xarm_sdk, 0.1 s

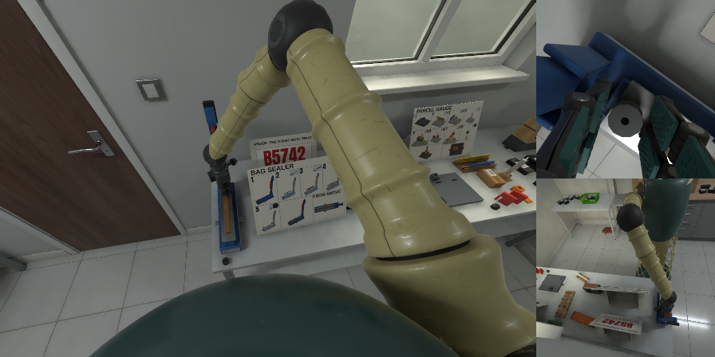R 739 108 106, 13 1 -99, -93 -36 -12, 36. Base. Head -8 49. Camera 128 -11 847, 65 -9 -76, -13 -99 0
arm.set_servo_cartesian([739.2, 108.0, 106.4, -172.9, -2.1, -69.2])
arm.set_gripper_position(275)
base.move(0.0, 0.0, 0.0)
head.move(-7.6, 49.1)

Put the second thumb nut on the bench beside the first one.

arm.set_servo_cartesian([739.0, 108.1, 106.4, -172.8, -2.1, -69.0])
arm.set_gripper_position(154)
base.move(-0.1, 0.0, 0.0)
head.move(-7.7, 48.9)
